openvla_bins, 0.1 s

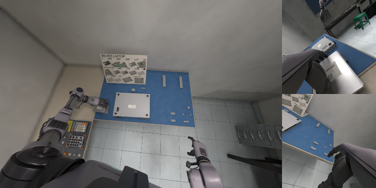R 336 354 647, 0 36 93, 32 -88 34, 56, tips 15 -2 124, 25 95 126, 5 44 74, -11 40 66, -27 38 60. L -394 113 908, 16 38 91, -98 -7 20, 96, tips 15 23 118, 27 -116 118, 5 -116 120, -17 -116 116, -41 -106 101. Base. Head 19 69. Camera 1710, 0 -36 -93

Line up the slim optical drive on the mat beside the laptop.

128 128 128 128 128 128 149 128 128 128 128 128 128 128 128 128 128 128 128 128 128 128 128 128 128 128 128 128 255 129 126 128 128 129 128 128 129 128 128 129 128 128 128 128 128 128 128 128 128
